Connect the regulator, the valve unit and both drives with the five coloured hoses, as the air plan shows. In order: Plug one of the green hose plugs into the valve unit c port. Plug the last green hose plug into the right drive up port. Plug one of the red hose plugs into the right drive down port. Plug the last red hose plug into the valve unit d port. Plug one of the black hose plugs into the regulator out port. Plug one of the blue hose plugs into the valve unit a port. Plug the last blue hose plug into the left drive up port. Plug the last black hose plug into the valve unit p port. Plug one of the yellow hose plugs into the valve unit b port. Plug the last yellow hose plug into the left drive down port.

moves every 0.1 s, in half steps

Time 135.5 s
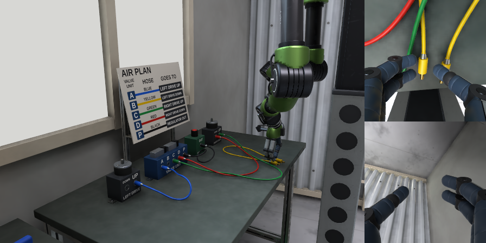C515 R634588677499594534400498501045t500468646i512531647m488530646e639529575 L596620554500600501569499572021t500519645i512481646m488481646e577526464

L499522497t500498500i500502500m500502500
L499522497t500493498i500505498m500506498
L499522497t500508503i500495502m500495502
hold
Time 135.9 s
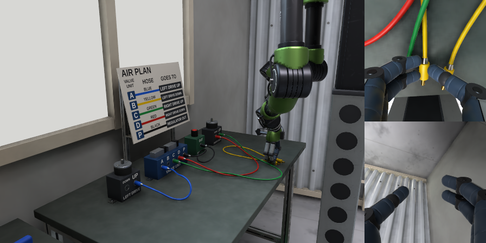C515 R634588677499594534400498501045t500468646i512531647m488530646e639529575 L596624554500600500568500573009t500512643i512486645m488487645e577527465

L501508498t500507503i500496502m500495502
Lm500498501
Lt500498501i500503501m500502501
Lt500496501m500504501
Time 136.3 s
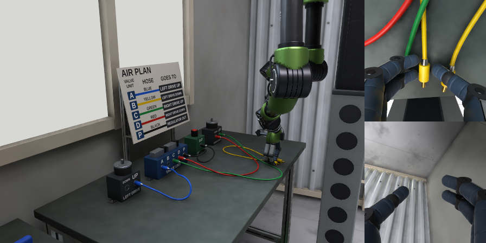C515 R634588677499594534400498501045t500468646i512531647m488530646e639529575 L596624554500600501569499573017t500517645i512483646m488483646e577527466

Lt500496500i500505500
Lt500495500i500505500m500505500
Lt500494500i500505500m500506500
Lt500499500i500501500m500501500
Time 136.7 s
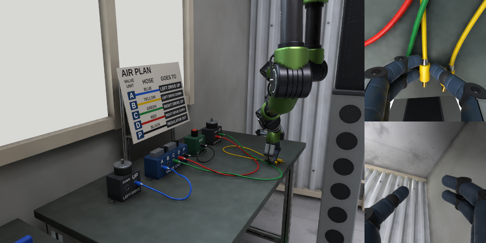C515 R634588677499594534400498501045t500468646i512531647m488530646e639529575 L596624554500600501569499573010t500514646i512487647m488486647e577527466

Lt500490496i500508497m500509497
Lt500481490i500515493m500516493
Lt500473485i500521490m500522490
Lt500475486
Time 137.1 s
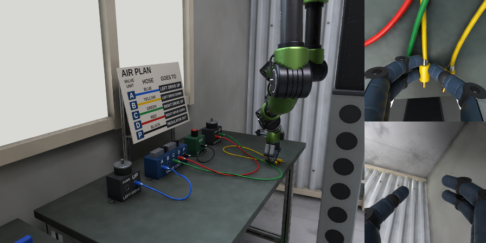C515 R634588677499594534400498501045t500468646i512531647m488530646e639529575 L596624554500600500569500573007t500512645i512489646m488487647e577527466

hold
hold
L501486498511500498500
L498470496523502494500
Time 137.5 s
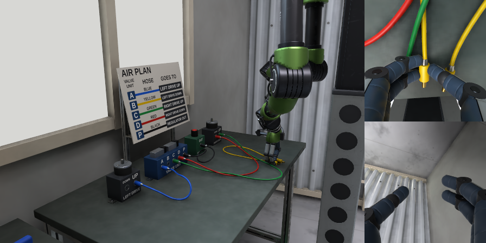C515 R634588677499594534400498501045t500468646i512531647m488530646e639529575 L596624554500600502569499573006t500511644i512489646m488487647e577526465

L485454490535512494500
L466448483536528500500
L443454474527550510500
L423466471517570521500
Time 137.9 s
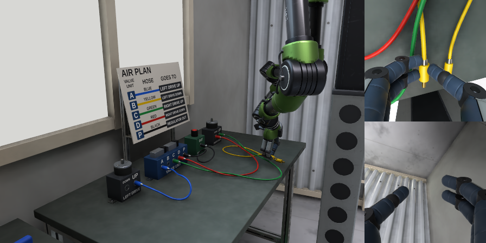C515 R634588677499594534400498501045t500468646i512531647m488530646e639529575 L591616552503598520578485561006t500511644i512489647m488487647e582523454

L410476470509582530500
L404480468501586534500
L399482468498586537500
L398482467495586537500
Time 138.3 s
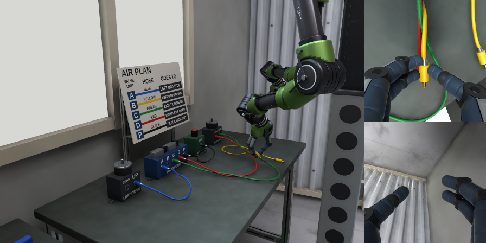C515 R634588677499594534400498501045t500468646i512531647m488530646e639529575 L575612546496597525599501515006t500511644i512489646m488487647e595523458

L397482464493586536500
L398484462490588537500
L397486464489588536500
L397488464484588535500
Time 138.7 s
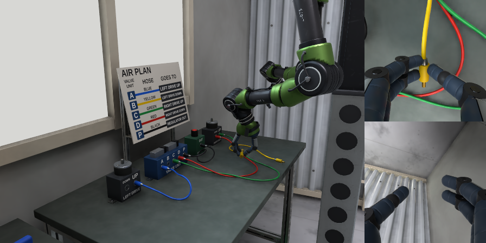C515 R634588677499594534400498501045t500468646i512531647m488530646e639529575 L558609540489596527591521463006t500511644i512489646m488487647e597525466

L396492465482586531500
L396496465480586530500
L396500465478586526500
L396504465476588522500
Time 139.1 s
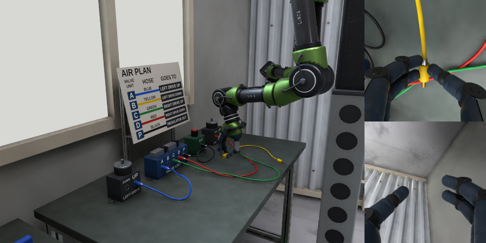C515 R634588677499594534400498501045t500468646i512531647m488530646e639529575 L540608534486596524556528422006t500511644i512489646m488487647e595527473

L396506465475588520500
L395508467476590518500
L396508465475590517500
L395508467476590515500
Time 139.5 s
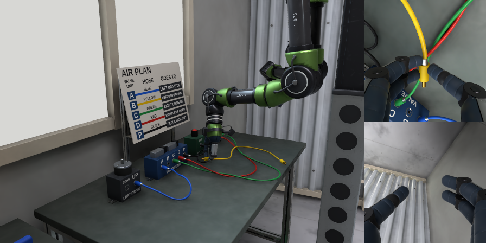C515 R634588677499594534400498501045t500468646i512531647m488530646e639529575 L522610528488598519505519402006t500511644i512489646m488487647e591529480

L396508465477590514500
L397508468478588512500
L396512480482580502500
L402516493486566493500
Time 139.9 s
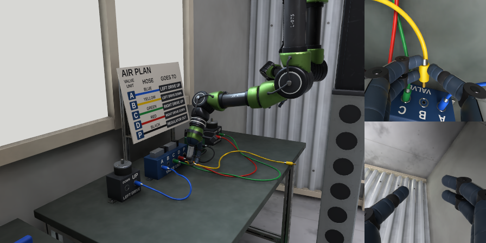C515 R634588677499594534400498501045t500468646i512531647m488530646e639529575 L505612522492599512455507411006t500511644i512489646m488487647e586529486

L415520509489542483500
L436518518494522480500
L463512516497506483500
hold
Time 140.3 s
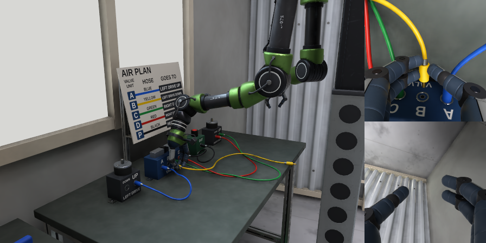C515 R634588677499594534400498501045t500468646i512531647m488530646e639529575 L494615524505600508440509421006t500511644i512489646m488487647e572529494

hold
hold
hold
hold
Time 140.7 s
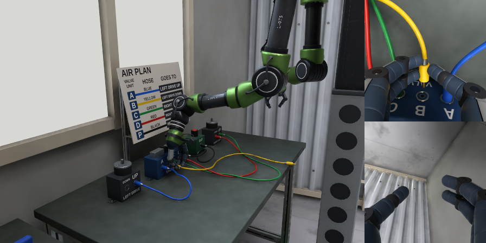C515 R634588677499594534400498501045t500468646i512531647m488530646e639529575 L493615524507599508440510421006t500511644i512489646m488487647e571529495

L495498504
L490498508
L488496511
L488496511
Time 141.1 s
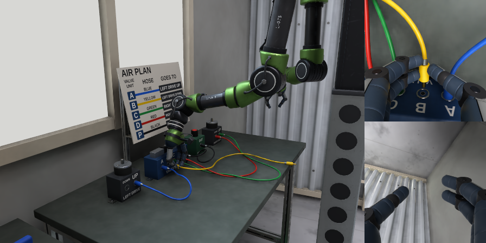C515 R634588677499594534400499501045t500468646i512531647m488530646e639529575 L491615525507599508440510421006t500511644i512489646m488487647e570529495

L488496511
L487498508
L490500505
L490498505
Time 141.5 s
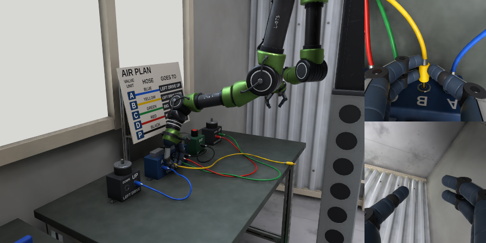C515 R634588677499594534400498501045t500468646i512531647m488530646e639529575 L489615527507599508440510421006t500511644i512489647m488487647e567529497

L491498506
L491498506
L488498507
L487498508
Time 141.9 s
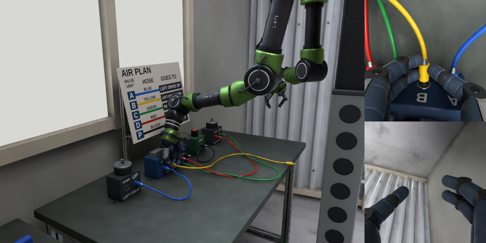C515 R634588677499594534400498501045t500468646i512531647m488530646e639529575 L488615528507599507440510421006t500511644i512488647m488487647e565528498

L487498508
hold
hold
hold
L487494508
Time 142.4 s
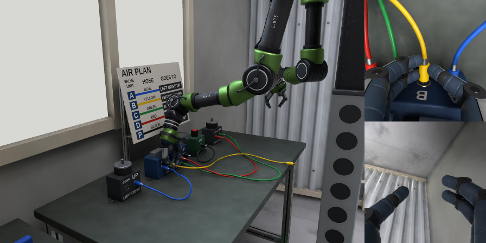C515 R634588677499594534400498501045t500468646i512531647m488530646e639529575 L487615528507599507440510421006t500511644i512488647m488487647e564528499

L480494513
L474492519
L467492521
L466492523
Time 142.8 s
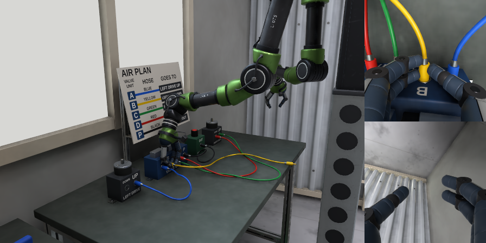C515 R634588677499594534400498501045t500468646i512531647m488530646e639529575 L486615529508599507440510421006t500511644i512488647m488487647e562528500

L467492521
hold
L471492519
L479494515
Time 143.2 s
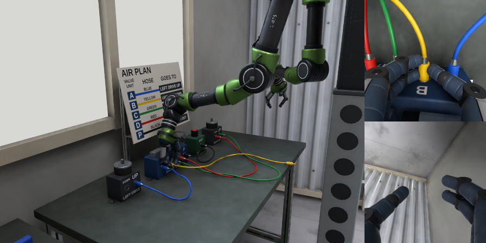C515 R635588677499594534400498501045t500468646i512531647m488530646e639529575 L486615529509599506440510421006t500511644i512488647m488487647e561527501

L488496507
L496498502502498504500
L501500498
L504500498
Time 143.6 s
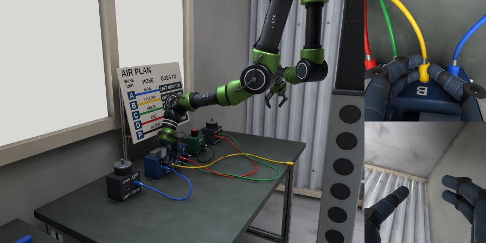C515 R634588677499594534400498501045t500468646i512531647m488530646e639529575 L486615529507599507440510421006t500511644i512488647m488487647e563528499

L505502496
hold
hold
L503500499t500477488
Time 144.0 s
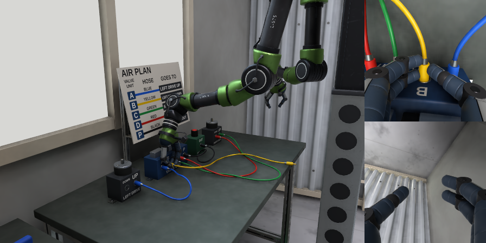C515 R634588677499594534400498501045t500468646i512531647m488530646e639529575 L486615529507600507440510421006t500511644i512488647m488487647e563528499

L503498499t500485492i500514493m500515493
Lt500499499i500501498m500503498
Lt500509501i500493499m500494499
Lt500510502i500491500m500493500
Lt500510502i500491501m500493500
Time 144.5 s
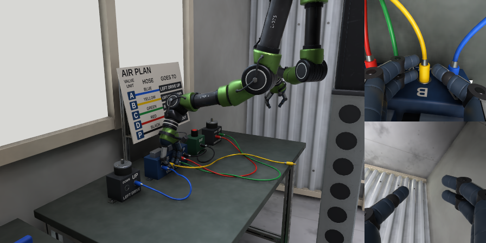C515 R634588677499594534400498501045t500468646i512531647m488530646e639529575 L486615529507599507440510421020t500519645i512482646m488482646e564528499

Lt500505501i500496501m500496501
R501496498 L500496500t500502500m500499500
R501480498 L501480496
R499456497 L505462492499500504500t500505500i500497500m500497500
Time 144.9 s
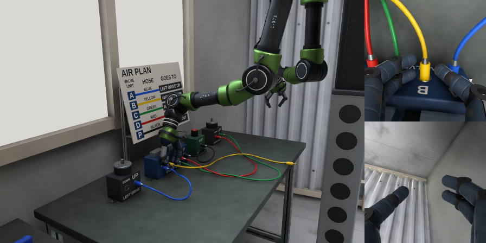C515 R634587677499594534400498501045t500468646i512531647m488530646e639529575 L486613529507600507440510420025t500522646i512479647m488480647e564528499

R499424497 L525448480502498523500t500510500i500490500m500490500
R501400496 L548440474505494539500
R502386497 L578448479511474545500
R503388495 L596460496518452538500
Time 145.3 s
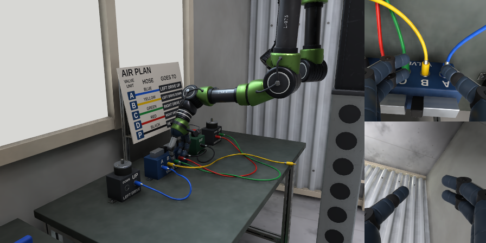C515 R634570677499594534400498501045t500468646i512531647m488530646e639529575 L495604526485598510446501416044t500531646i512470647m488470647e580530490

R501406496 L599478512525432521500
R499430497500500500500 L596492525528422504500
R498460499 L592500531532418492500
R498482499 L594502532533416486500
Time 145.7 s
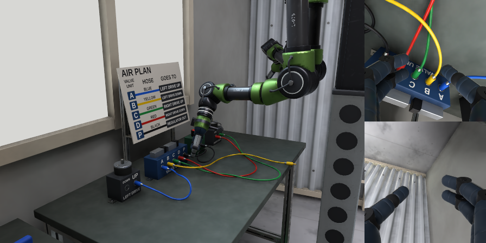C515 R634558676499594535400498501045t500468646i512531647m488530646e638530577 L511602531474595517489515402045t500532646i512469647m488470647e589529481

L592498534533416483500
R501498498 L595496531532416480500
L595492531530418476500
L595490531529418474500
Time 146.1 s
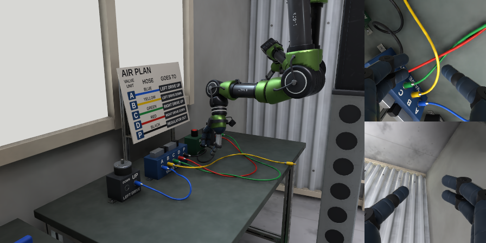C515 R634558676499594535400498501045t500468646i512531647m488530646e638530578 L527601537474594522539531413045t500532646i512469647m488470647e591528477

L592488531529418471500
L591486533527418470500
L589484532524418468500
L589480532522418467500
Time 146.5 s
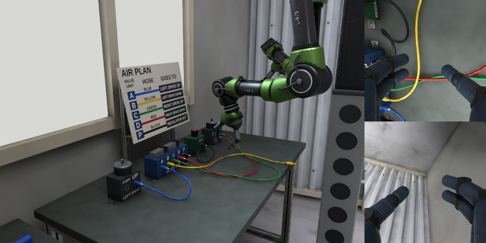C515 R633558677499594534400498501045t500468646i512531647m488530646e638530578 L542599543478594525579532448045t500532646i512469647m488470647e594527473

L590478530519416467500
L590476530516416468500
L590474530515416467500
L589472532514416468500
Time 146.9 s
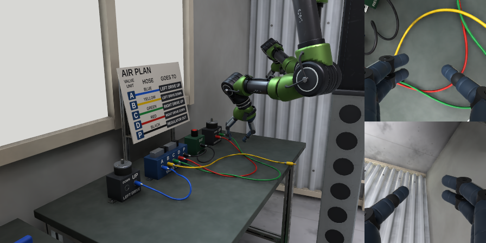C515 R634558677499594535400498501045t500468646i512531647m488530646e638530578 L557594549483596524598519497045t500532646i512469647m488470647e596525465

L587472531512416467500
L586472530509414468500
L584472529510414466500
L582472528510414466500
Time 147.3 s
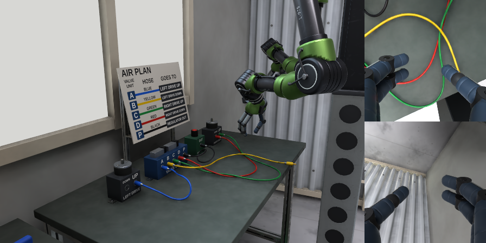C515 R634558677499594535400498501045t500468646i512531647m488530646e638530578 L572590554488597522589500546045t500532646i512469647m488470647e594522456

L581474526511416464500
L576474526510418463500
L568476523510422463500
L561480521509430465500
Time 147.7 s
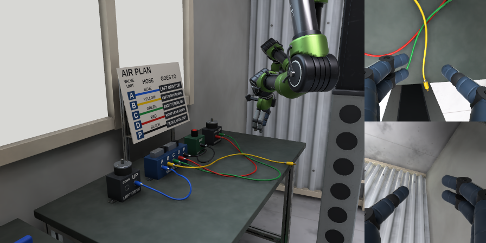C515 R634558676499594535400498501045t500468646i512531647m488530646e638530578 L584585559498597523554482582045t500532646i512469647m488470647e584520447

L551482517507446471500
L539486513507460478500
L523492508504476486500
hold
